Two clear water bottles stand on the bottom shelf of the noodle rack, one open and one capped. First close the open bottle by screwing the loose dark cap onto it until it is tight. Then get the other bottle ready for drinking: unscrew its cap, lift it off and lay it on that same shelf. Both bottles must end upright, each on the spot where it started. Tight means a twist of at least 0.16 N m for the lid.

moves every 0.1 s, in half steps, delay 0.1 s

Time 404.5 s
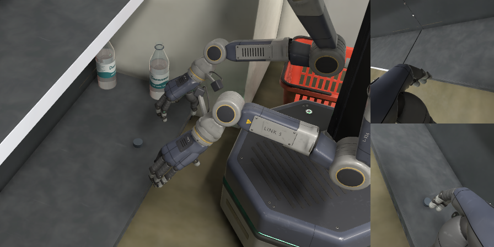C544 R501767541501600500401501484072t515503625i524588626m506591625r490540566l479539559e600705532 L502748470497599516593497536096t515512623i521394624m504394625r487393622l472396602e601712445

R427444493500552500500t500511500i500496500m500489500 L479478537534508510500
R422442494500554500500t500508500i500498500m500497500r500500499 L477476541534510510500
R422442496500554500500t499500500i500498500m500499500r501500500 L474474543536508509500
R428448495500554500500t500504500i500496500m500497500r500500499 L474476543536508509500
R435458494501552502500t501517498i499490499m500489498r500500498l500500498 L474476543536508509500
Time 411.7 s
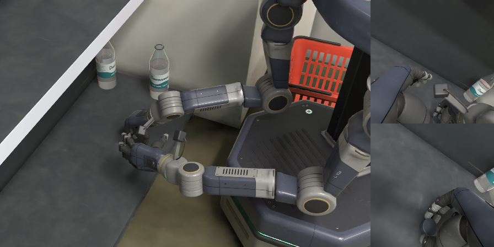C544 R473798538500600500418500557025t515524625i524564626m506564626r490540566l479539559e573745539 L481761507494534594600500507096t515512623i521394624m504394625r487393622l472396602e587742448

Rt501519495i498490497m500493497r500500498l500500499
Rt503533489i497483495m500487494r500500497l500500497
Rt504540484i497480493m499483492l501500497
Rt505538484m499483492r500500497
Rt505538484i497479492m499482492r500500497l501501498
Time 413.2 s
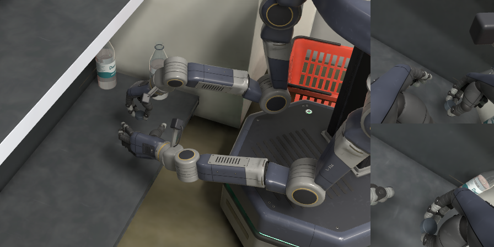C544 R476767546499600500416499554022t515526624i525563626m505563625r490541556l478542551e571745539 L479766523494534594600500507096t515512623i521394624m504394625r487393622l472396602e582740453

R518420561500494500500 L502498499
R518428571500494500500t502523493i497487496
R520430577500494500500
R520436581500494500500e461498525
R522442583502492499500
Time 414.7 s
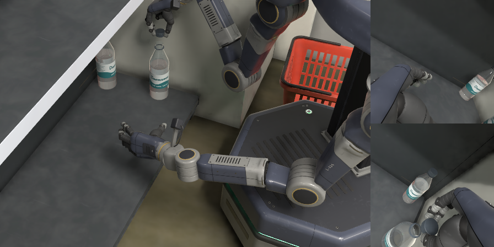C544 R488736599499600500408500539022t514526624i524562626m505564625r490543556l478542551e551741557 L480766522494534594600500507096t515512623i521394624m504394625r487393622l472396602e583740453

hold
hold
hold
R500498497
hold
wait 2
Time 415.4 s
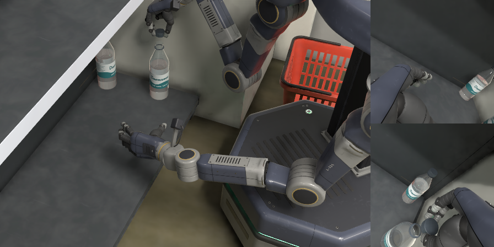C544 R488736598500600500408499539022t514526624i524562626m505564625r490543556l478542551e551741556 L480766522494534594600500507096t515512623i521394624m504394625r487393622l472396602e583740453

R500506497
R498514494
R498520494
R499522498
R500520500
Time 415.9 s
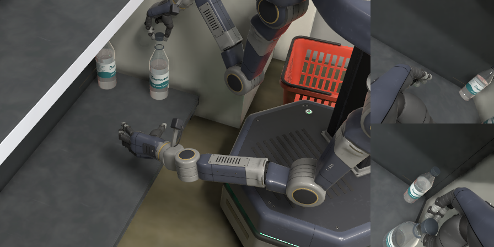C544 R488739597500600500408500539022t514526624i524562626m505564625r490543556l478542551e553742554 L480766522494534594600500507096t515512623i521394624m504394625r487393622l472396602e583740453

R502518499
R502514499
R502512499
R500510500
R500510500
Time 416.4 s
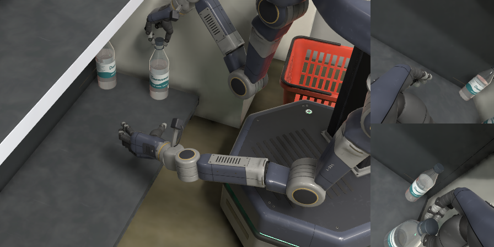C544 R488744598499600501408499539022t514526624i524562626m505564625r490543556l478542551e555743551 L480766522493534594600500507096t515512623i521394624m504394625r487393622l472396602e583740453

R502512499
R500514497
hold
hold
hold
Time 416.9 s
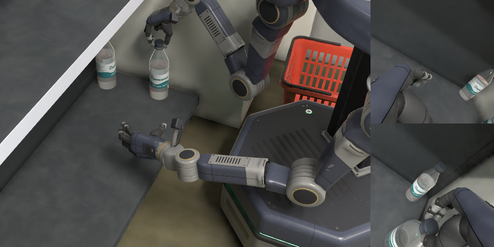C544 R487746597499600500408499539022t514526625i524562626m505564625r490543556l478542551e556744550 L480766522494534594600500507096t515512623i521394624m504394625r487393622l472396602e583740453

R502502499500516500500
R502502499500536500500
R501502502499556498500
R501502502497572500500t505523493
R502504499500578500500
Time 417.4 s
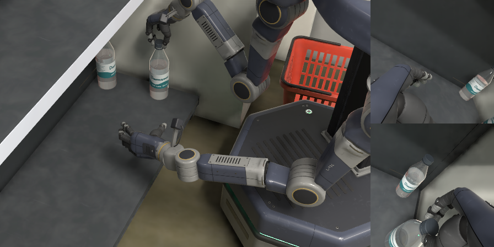C544 R487746598499600500429500571022t513526624i524561626m505564625r490543556l478542551e556744548 L480766522494534594600500507096t515512623i521394624m504394625r487393622l472396602e583740453

R502504499500580500500
R503504500500580500500
R501504502500580500500
R502504499499582498500e453486521
R502504499499578498500
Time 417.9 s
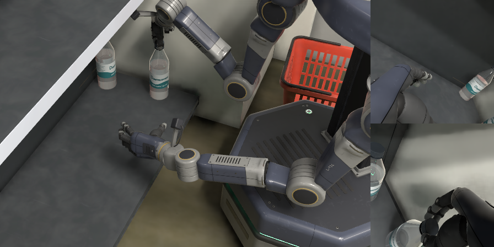C544 R487746598499600501489499599022t514526625i524562626m505564625r490543556l478542551e550743549 L480766522494534594600500507096t515512623i521394624m504394625r487393622l472396602e583740453

R502504499499564498500
R500502500500550500500e456488489
R501502502500544500500e451488461
R502502499500544500500e442482443
R502502499500554500500e431470434
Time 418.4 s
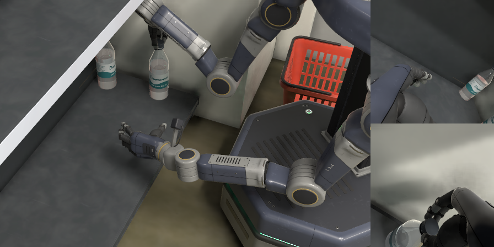C544 R487746598499600501540499591022t514526625i524562626m505564625r490543556l478542551e537739548 L480766522493534594600500507096t515512623i521394624m504394625r487393622l472396602e583740453

R502504499499562498500e422456435
R502504496499558498500e430454446
R502504496500548500500e445458463
R500504497500530500500
hold
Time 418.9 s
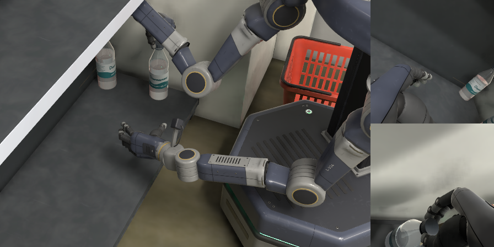C544 R488746598500600501579499561022t514526625i524562626m505564625r490543556l478542551e519728533 L480766522494534594600500507096t515512623i521394624m504394625r487393622l472396602e583740453

R502504499
hold
hold
R502500499e494494492
R500494497e489490491
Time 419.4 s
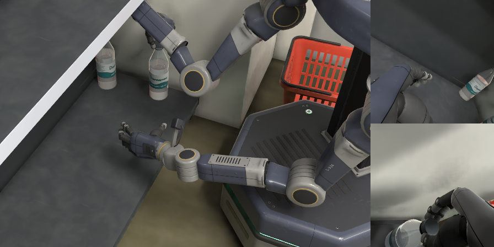C544 R488746598500600501579499561022t515526625i524562626m505564625r490543556l478542551e519728533 L480766522493534594600500507096t515512623i521394624m504394625r487393622l472396602e583740453

R495486496i498487495m501491497e485486493
R489478495e482482495
R478472493500486500500e481480484
R465470488500466500500e484480467
R458470483501452502500e491480453
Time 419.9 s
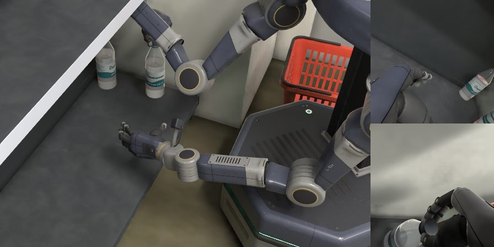C544 R483741596501600500572499570022t515526625i524562626m507564625r490543556l478542551e514723528 L479766522494534594600500507096t515512623i521394624m504394625r487393622l472396602e583740453

R456474479501444502500e499484450
R456480479500440500500e509496464
R458484478500440500500e515508480
R462488478501442502500
R463490475501440502500
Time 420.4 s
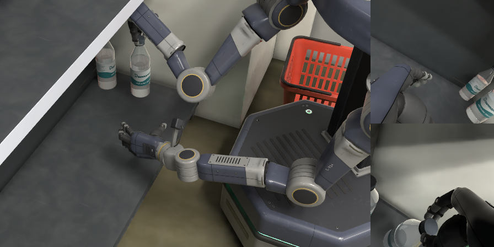C544 R472738591500600500529500596022t515526625i524562626m507564626r490543556l478542551e516722520 L480766522494534594600500507096t515512623i521394624m504394625r487393622l472396602e583740453

R464490474500440500500
R469490473500440500500
R472492474500440503500
R476494473500442503500
R480496472500442500500e521520512
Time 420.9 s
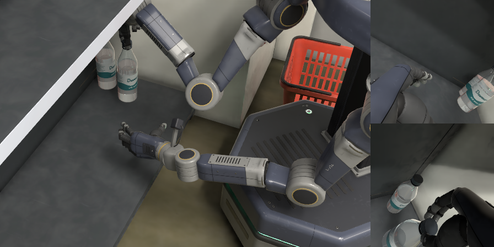C544 R462736583500600500468500595022t515526625i524562626m507564626r490543556l478542551e523727518 L480766522494534594600500507096t515512623i521394624m504394625r487393622l472396602e583740453

R485496472500440500500e519518513
R488496472498440501500
R488496472498440501500
R490496473500440500500
R495494472501440502500
